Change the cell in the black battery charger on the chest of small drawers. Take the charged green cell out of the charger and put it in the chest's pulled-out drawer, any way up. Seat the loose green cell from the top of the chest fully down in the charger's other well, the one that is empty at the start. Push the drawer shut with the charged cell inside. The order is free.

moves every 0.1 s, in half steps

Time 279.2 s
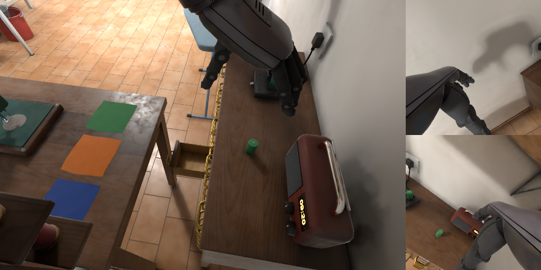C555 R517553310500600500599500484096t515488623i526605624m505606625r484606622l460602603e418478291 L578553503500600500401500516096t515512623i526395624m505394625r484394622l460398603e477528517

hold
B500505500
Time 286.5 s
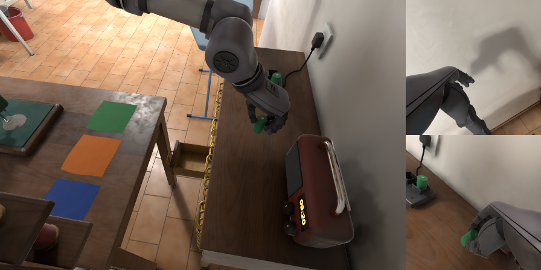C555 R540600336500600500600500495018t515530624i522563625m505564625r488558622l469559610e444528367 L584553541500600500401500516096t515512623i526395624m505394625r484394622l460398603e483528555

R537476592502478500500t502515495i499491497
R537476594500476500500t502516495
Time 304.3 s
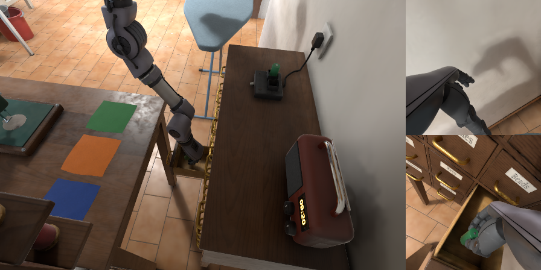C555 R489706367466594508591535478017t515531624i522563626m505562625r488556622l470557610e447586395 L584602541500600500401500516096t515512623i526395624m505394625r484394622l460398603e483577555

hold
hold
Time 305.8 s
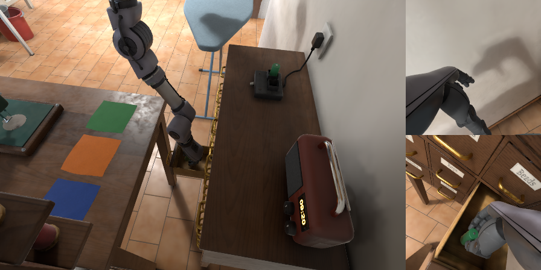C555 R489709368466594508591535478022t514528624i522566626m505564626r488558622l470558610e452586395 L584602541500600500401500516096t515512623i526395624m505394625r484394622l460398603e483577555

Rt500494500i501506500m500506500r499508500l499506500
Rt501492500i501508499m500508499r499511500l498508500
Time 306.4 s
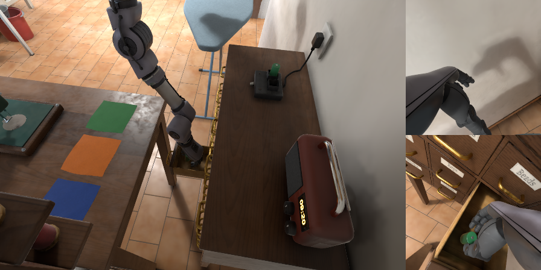C555 R489709368466594508591535478035t515522624i523572625m505572625r487571622l467571610e452586395 L584602541500600500401500516096t515512623i526395624m505394625r484394622l460398603e483577555

R498486500503500505500t500498500i500502500m500503500r500503500l499504500
R496466499504500513500
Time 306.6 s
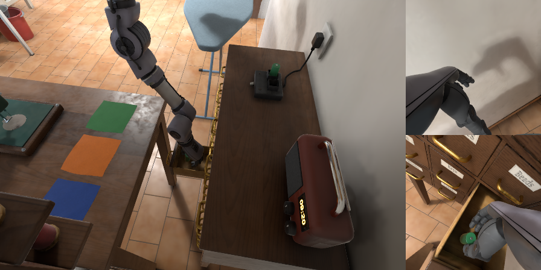C555 R489706368463593509590538479038t515520624i523573625m505574625r487574622l466574610e450586395 L584602541500600500401500516096t515512623i526395624m505394625r484394622l460398603e483577555

R488448498505498521500
R482438501504498527500i500501500
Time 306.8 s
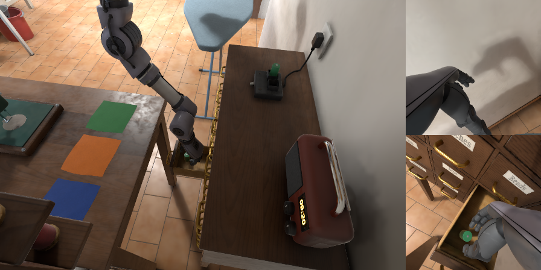C555 R487700368456589510587546480039t515520624i523574625m505575625r487574622l466575610e444586395 L584602541500600500401500516096t515512623i526395624m505394625r484394622l460398603e483577555

R475438502504500531500
R469444504503502533500
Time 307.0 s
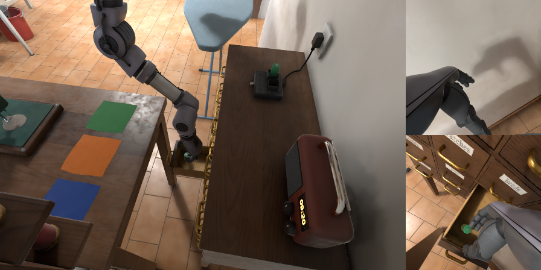C555 R484693368446583511581555480040t515520624i523574625m505575625r487574622l466575610e439585395 L584602541500600500401500516096t515512623i526395624m505394625r484394622l460398603e483577556

R471456502502500527500
R480468501501500518500
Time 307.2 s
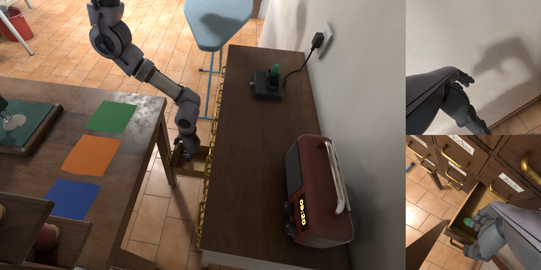C555 R481689368439578512576562481040t515520624i523574625m505575625r487574622l466575610e436585395 L584602541500600500401500516096t515512623i526395624m505394625r484394622l460398603e483577556

R490484502502500512500
hold
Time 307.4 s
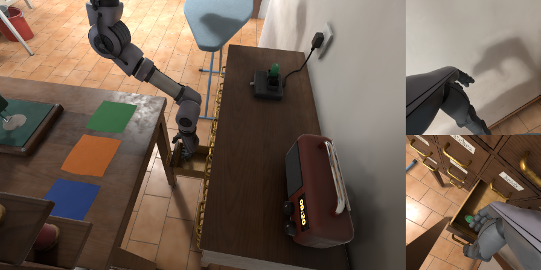C555 R480687368436576512574565481040t515520624i523574625m505575625r487574622l466575610e436585395 L584602541500600500401500516096t515512623i526395624m505394625r484394622l460398603e483577555

R500500500
R500500500500500500500
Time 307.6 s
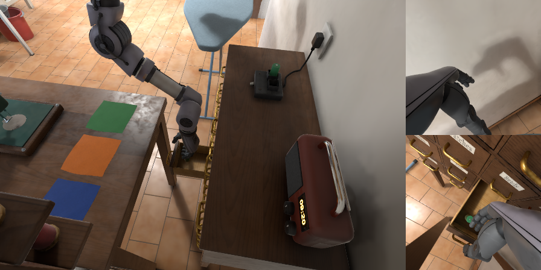C555 R480687368436576512573565481040t515520624i523574625m505575625r487574622l466575610e436585395 L584602541500600500401500516096t515512623i526395624m505394625r484394622l460398603e483577555

hold
Rt512505501i501510501m500503501r500501500
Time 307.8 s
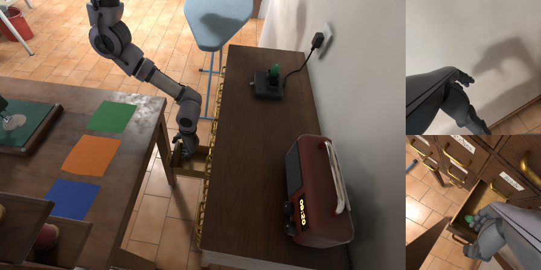C555 R480687368436576512574565481040t515520624i523575625m505575625r487574622l466575610e436585395 L584602541500600500401500516096t515512623i526395624m505394625r484394622l460398603e483577555

Rt539524494i503528498m500515503r499511501l499503499
Rt551545479i505550486m500549497r497533499l497512498
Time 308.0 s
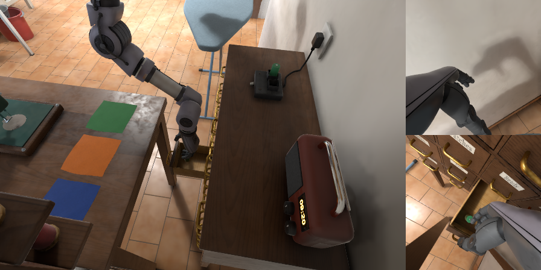C555 R480687368436576512574565481042t542532623i525594625m505585628r486581623l466577609e436585395 L584602541500600500401500516096t515512623i526395624m505394625r484394622l460398603e483577555

Rt538561462i506554474m500566483r495550490l494529490
Rt502563456i504535479m500552480r495552479l492538482
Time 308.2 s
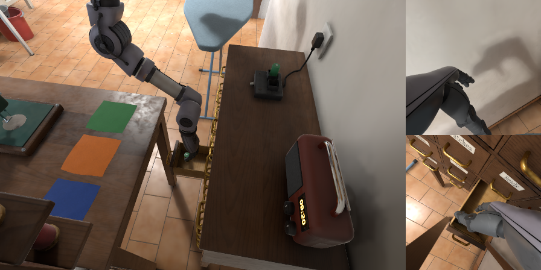C555 R480687368436576512574565481045t573572597i529631608m505633619r483617618l462596604e436585395 L584602541500600500401500516096t515512623i526395624m505394625r484394622l460398603e483577555

Rt488541470i502515488r497532482l494529483
Rt486519487i501508492m500510491l497515489
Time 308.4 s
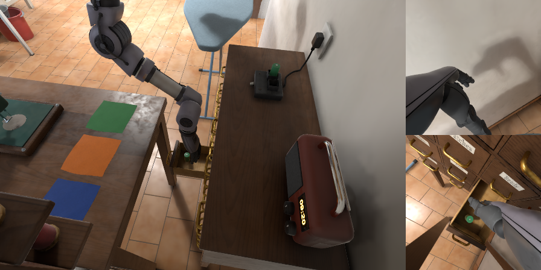C555 R480687368436576512574565481027t561600576i530638602m505646609r481637605l457616592e436585395 L584602541500600500401500516096t515512623i526395624m505394625r484394622l460398603e483577555

Rt496504497m500508492r499508492l499507494
R498500500t496503499r499507494l499505494
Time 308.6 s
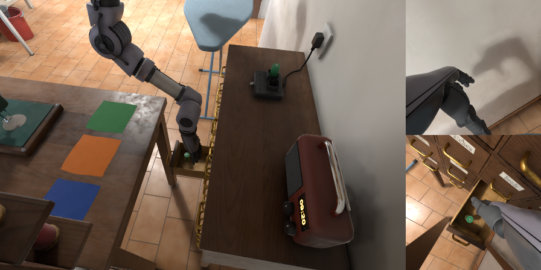C555 R480687368436576512574565481030t559602575i530643597m505651604r480642601l456620588e436585395 L584602541500600500401500516096t515512623i526395624m505394625r484394622l460398603e483577555

R490492502499500506500
R477482505500500514500
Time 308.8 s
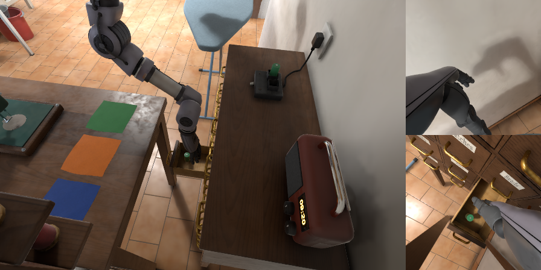C555 R478686369434574512572567481030t556604575i530643597m505653602r480645598l456620588e436585395 L584602541500600500401500516096t515512623i526395624m505394625r484394622l460398603e483577555

R465470507501500522500
R454462507502500529500t501500500
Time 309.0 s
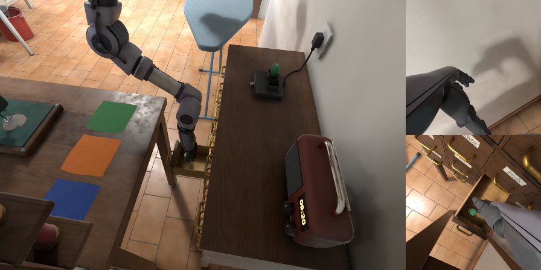C555 R474682370428568512565573481029t556604575i530644597m505653602r480645598l456620588e434585395 L584602541500600500401500516096t515512623i526395624m505394625r484394622l460398603e483577555

R442462510503500533500
R436464511503500537500
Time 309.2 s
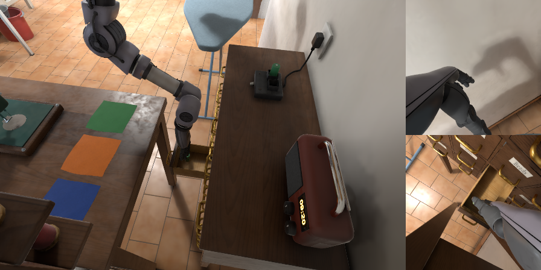C555 R467678371420558513556581482030t557603575i530644597m505653602r480645598l456620588e432584395 L584602541500600500401500516096t515512623i526395624m505394625r484394622l460398603e483577555

R431474512502498539500
R438490511503496537500t498501500
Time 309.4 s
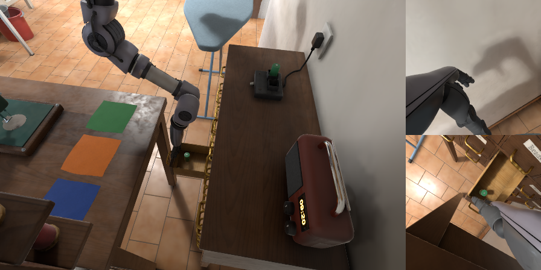C555 R459675372412547513544588483030t557603575i530644597m505653602r480645598l456620588e431584396 L584602541500600500401500516096t515512623i526395624m505394625r484394622l460398603e483577555

R454514509502496527500
R473536508502494514500
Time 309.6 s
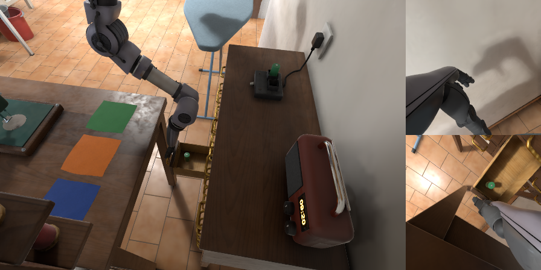C555 R455677373408539512537592484029t556604575i530644597m505653602r480645598l456620588e433585397 L584602541500600500401500516096t515512623i526395624m505394625r484394622l460398603e483577555

R495540505502492498500t501500500
R512534502500494486500
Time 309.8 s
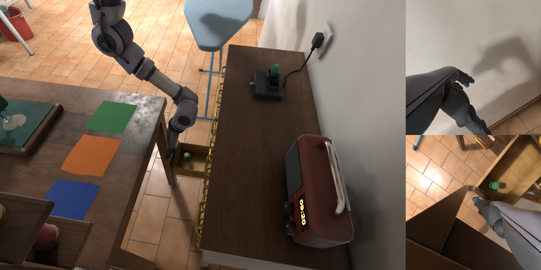C555 R455681373409540509539591486029t557604574i530644597m505652604r480645598l456620588e437585398 L584602541500600500401500516096t515512623i526395624m505394625r484394622l460398603e483577555

R521526497495494477500
R529520494494494473500t499500500
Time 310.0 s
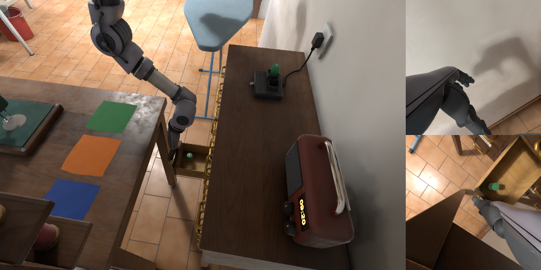C555 R457684372413548507547587485029t557603574i530644597m505651604r480645598l456620588e436585399 L584602541500600500401500516096t515512623i526395624m505394625r484394622l460398603e483577555

R537518495494494469500t498501500m500503497
R539518494495494467500m500503496
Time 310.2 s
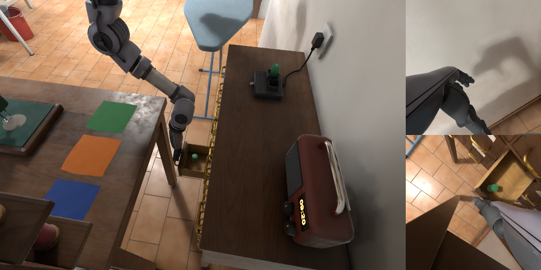C555 R461686372419558504557581484029t556604574i530644597m505652604r480645598l456620588e434585399 L584602541500600500401500516096t515512623i526395624m505394625r484394622l460398603e483577555

R542520492495496467500t500501500m500503496
R544522490497496465500t500500499
